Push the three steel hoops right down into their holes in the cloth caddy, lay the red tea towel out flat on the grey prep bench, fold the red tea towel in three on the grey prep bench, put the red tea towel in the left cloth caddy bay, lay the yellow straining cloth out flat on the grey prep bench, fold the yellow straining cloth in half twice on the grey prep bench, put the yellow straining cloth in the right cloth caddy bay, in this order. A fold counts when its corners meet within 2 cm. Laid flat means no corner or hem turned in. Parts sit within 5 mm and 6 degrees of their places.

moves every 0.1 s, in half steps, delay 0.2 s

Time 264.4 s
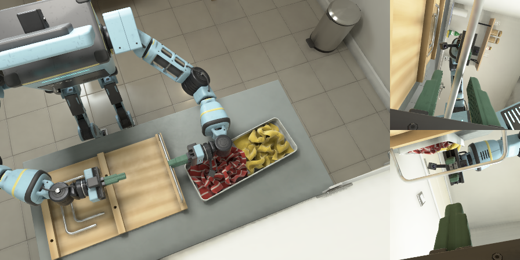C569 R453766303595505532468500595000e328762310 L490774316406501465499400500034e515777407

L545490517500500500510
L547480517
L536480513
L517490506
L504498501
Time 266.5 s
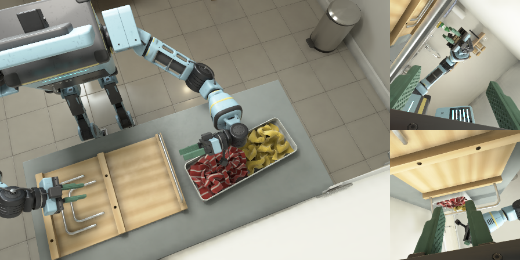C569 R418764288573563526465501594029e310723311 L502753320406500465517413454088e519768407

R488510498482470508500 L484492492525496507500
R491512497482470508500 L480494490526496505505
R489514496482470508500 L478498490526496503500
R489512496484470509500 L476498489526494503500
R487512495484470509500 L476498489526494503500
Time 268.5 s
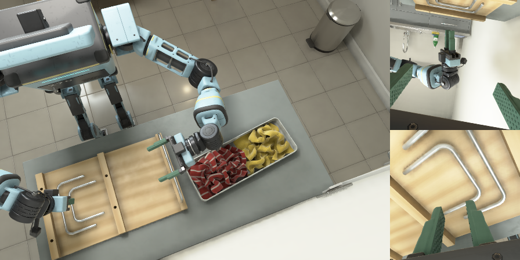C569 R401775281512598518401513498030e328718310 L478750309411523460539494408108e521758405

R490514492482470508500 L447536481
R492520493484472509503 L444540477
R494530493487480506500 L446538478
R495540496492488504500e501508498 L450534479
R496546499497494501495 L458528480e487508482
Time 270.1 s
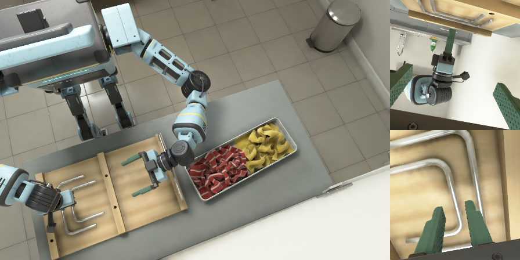C569 R398790279500600500407500464028e329720310 L455765299411524461540500408108e515765396

R500534500500500500497
R500530500
R502524501
R502518501
R502512501
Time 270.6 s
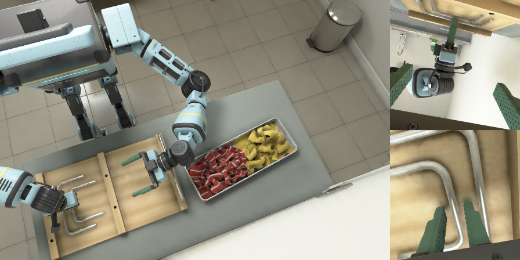C569 R397798279500600500407500464024e329724309 L455765299411524461540500408108e515765396

R500506500500500500503
hold
R500500500500500500497
hold
hold
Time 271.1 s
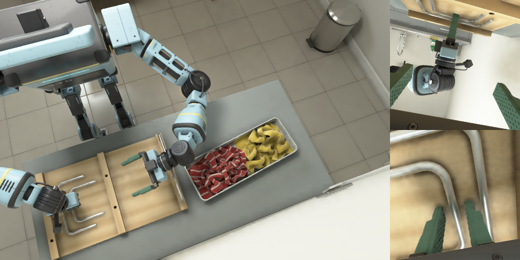C569 R398801279500600500407500464027e330726309 L455765299411524461540500408108e515765396

hold
R500500500500500500505
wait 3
R500500500500500500490
hold
hold
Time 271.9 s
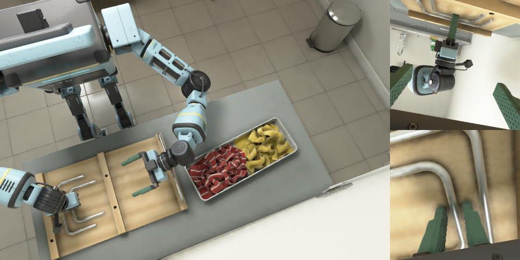C569 R398801279500600500407500464021e330726309 L455765299411524461540500408108e515765396

hold
R500498500500500500488
hold
hold
R500500500
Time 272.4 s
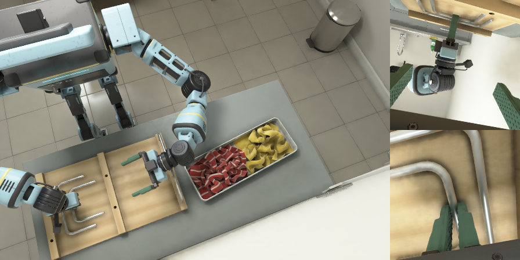C569 R398801279500600500407500464009e330726309 L455765299411524461540500408108e515765396

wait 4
R500492500
R500482500
R500470500
R500462500
R502468501503506497500
R504480501507512494500
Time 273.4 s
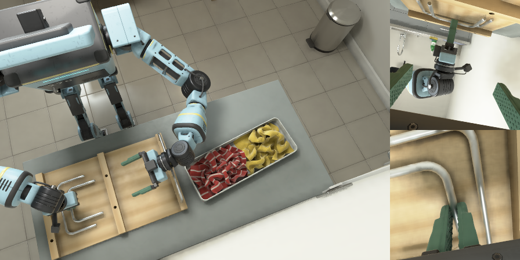C569 R398796279500600500407500464009e329724309 L455765299411524461540500408108e515765396

R505486504512518492500
R507486505516522491500
R509484505519526490500
R510482508519528488500
R510482508521528489500
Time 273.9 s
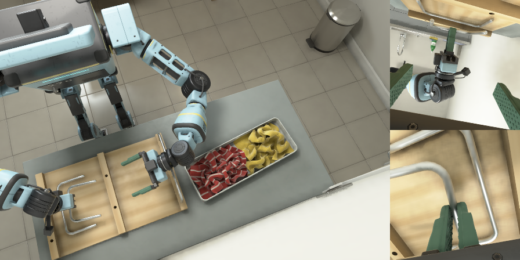C569 R399790280507599510403509479009e328723309 L455765299411524461540500408108e515765396

R512482507521528491500
R512484507522528493500e500502500
R512484507522528493500
R512482507522528493500
R511482506522528493500
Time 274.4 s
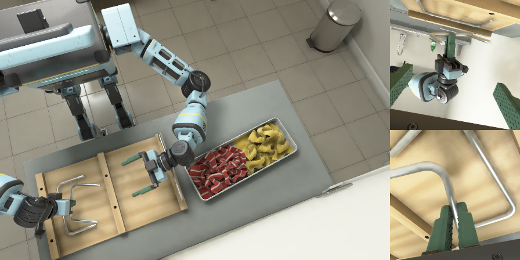C569 R402786282520595525402519508009e326725309 L455765299411524461540500408108e515765396

R512484507524528494500
R512484507524528494500
R514484509523528496500
R514484507525526496500
R514486507527526497500
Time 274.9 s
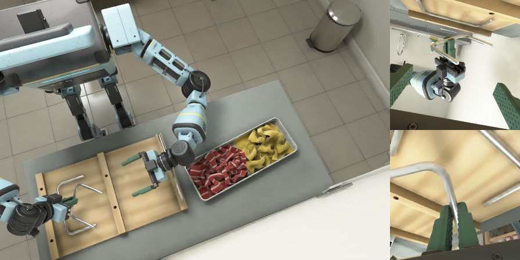C569 R406781283534586538410519538009e325728308 L455765299411524461540500408108e515765396

R514486507526526499500
R514484507524526498500
R514484507526526499500
R514486507528524500500
R515486506528524500500e497504501
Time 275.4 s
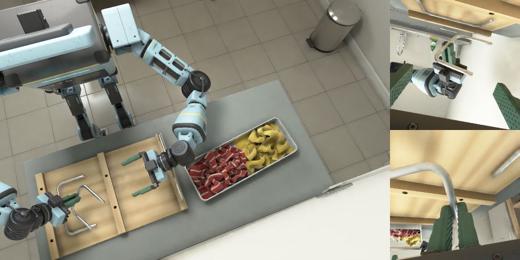C569 R410777286546575547423508563009e324730308 L455765299411524461540500408108e515765396

R515484506526524499500
R512480507528524500500
R512480507529524502500
R514478507527522502500
R516478508527522502500
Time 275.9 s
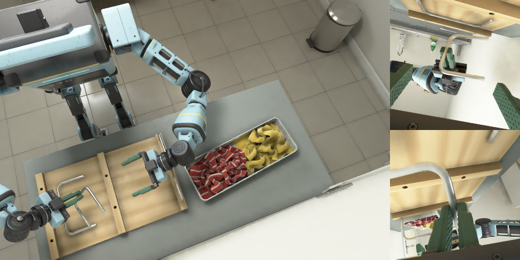C569 R413773287558562553439488579009e323732308 L455765299411524461540500408108e515765396

R516478508529522502500
R516478508531520503500
R517476506531520503500
R517476506529520502500
R515476506529520502500
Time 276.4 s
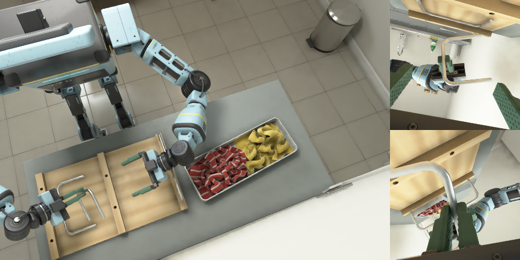C569 R418766289567548556457464583009e322734308 L455765299411524461540500408108e515765396

R515480506531520503500e491498501
R516482504531518503500
R516484504531518503500
R516484504533518504500
R516486504533518504500
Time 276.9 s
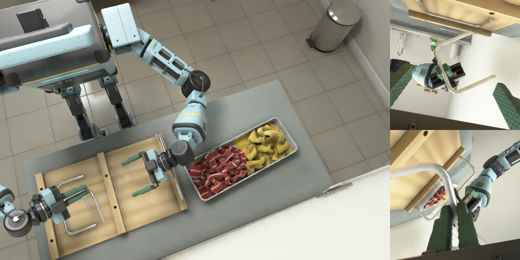C569 R422761291576534555473440575009e320734308 L455765299411524461540500408108e515765396

R516490504533516504500
R515492506533516504500
R516492504533516504500
R518496504533514504500
R518500504533514504500
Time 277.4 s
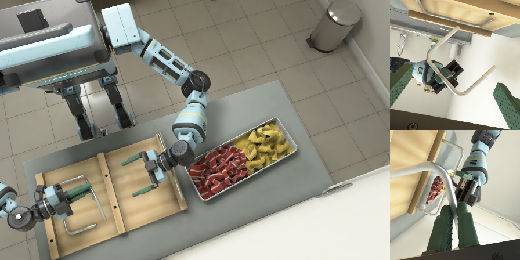C569 R427758292584521550487418556009e318736308 L455765299411524461540500408108e515765396

R518506504533514504500e496508499
R516508504533514504500
R515510506533512504500
R516510504533512504500
R516516504533512504500
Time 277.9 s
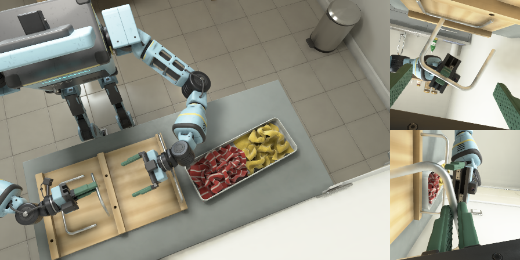C569 R431759293589509544496404529009e317740308 L455765299411524461540500408108e515766395

R514516503529510502500
R509514503523508502500
R508514503516506502500
R504516501509504499500
R500518500
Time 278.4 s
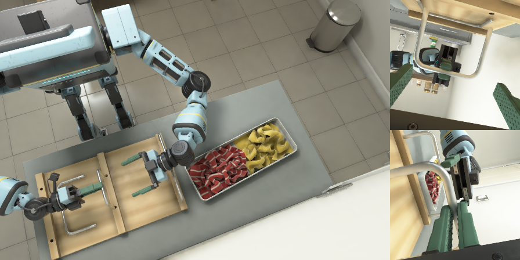C569 R435763294593501537500400503009e317745308 L455765299411524461540500408108e515766396

R498516499502500501500
R500512500
hold
R500502500
hold
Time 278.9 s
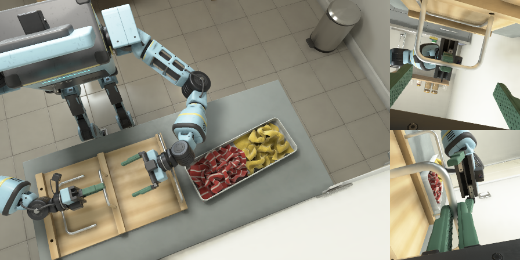C569 R435766294593500536500400499009e317748308 L455765299411524461540500408108e515766396

hold
R500502500
R500504500
R499504502
R501504503499502502500
hold
R499500502500500500500
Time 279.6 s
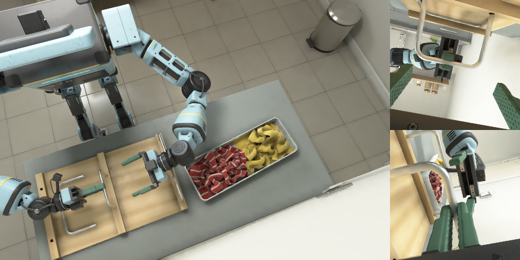C569 R435767294593500536500400500009e317749308 L455765299411524461540500408108e515766396

hold
hold
R500502500
R498504499
R500504500
R500504500
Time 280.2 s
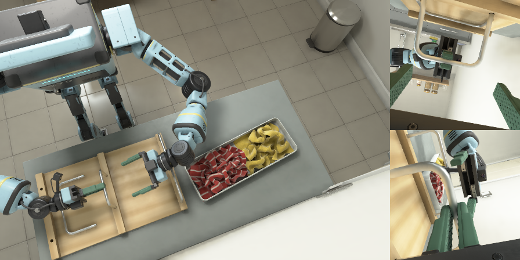C569 R435768294594501535501400500009e316749308 L455765299411524461540500408108e515766396

R502506501
R502506501
R500504500
hold
hold
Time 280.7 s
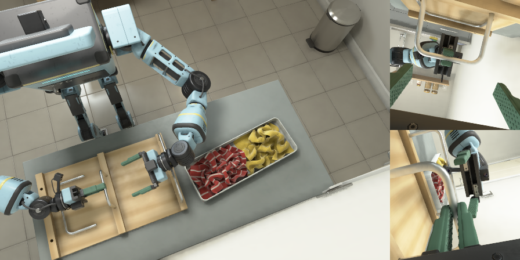C569 R435769294594501535501400500009e317750308 L455765299411524461540500408108e515766396

hold
R500506500
R502512501
R500514500
R498514499
R501514498
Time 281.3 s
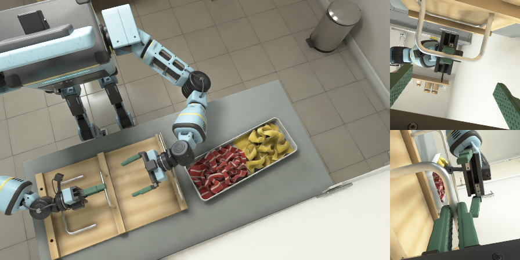C569 R435771294594501535501400500009e317751308 L455765299411524461540500408108e515766396

R501514498
R500514500
R500520500
hold
hold
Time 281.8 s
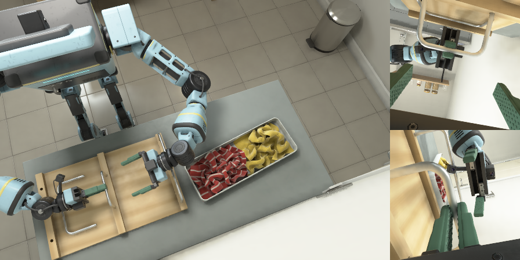C569 R435773294594500535500400500009e317753309 L455764299411524461540500408108e515766396

R499520497
hold
hold
R500512500e502488501
R500506500
R500500500
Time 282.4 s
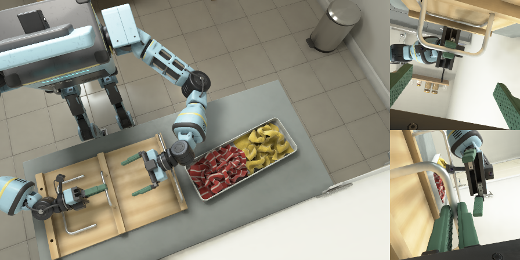C569 R435773295594498535498400499009e318754309 L455765299411524461540500408108e515766396

R498496499
R498494499
R500494500
R500496500
hold
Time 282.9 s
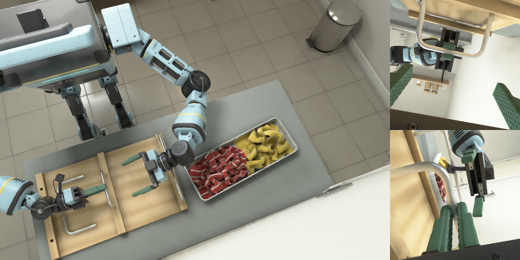C569 R435773294594501535501400500009e317751309 L455765299411524461540500408108e515765396

hold
hold
R502504501
R502508501
R500510500
R500510500
